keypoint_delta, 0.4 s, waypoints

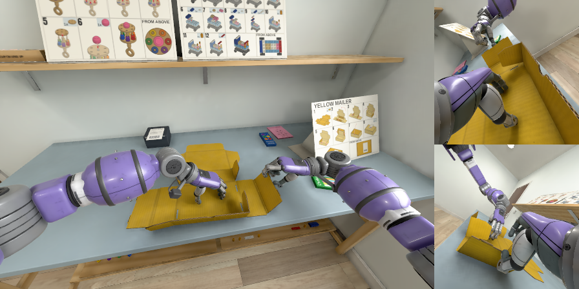R 182 407 349, -66 75 4, -75 -66 4, 22, tips 17 22 105, 16 74 107, 6 44 75, -10 40 66. L -25 462 314, 0 100 1, -96 0 -29, 65, tips 14 -7 124, 21 -88 125, 4 -86 125, -12 -89 122. Base. Head -6 35. Camera 479, 0 58 82, 100 0 0

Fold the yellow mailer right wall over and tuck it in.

R502501503515508498505505498t500498502i500500500m500500500r500500500 L502513500489498494505502498t503498500i500500500m499480501r500500500 B500500500
